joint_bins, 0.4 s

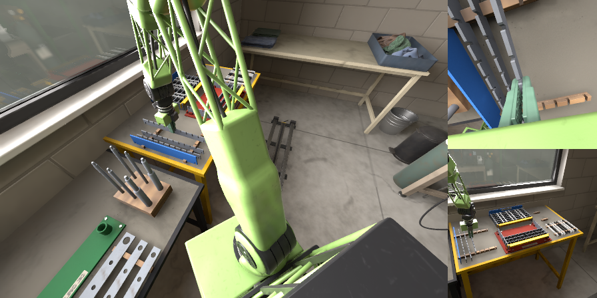R joints -10 27 125 -1 28 -29, 660 110 56, 0 0 -100, 65 -76 1, 5. Torso joints 559. Base. Camera 10 160 627, 58 -30 -76, -46 -89 0

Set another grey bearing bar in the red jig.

146 127 112 128 145 160 0 128 128 128 128
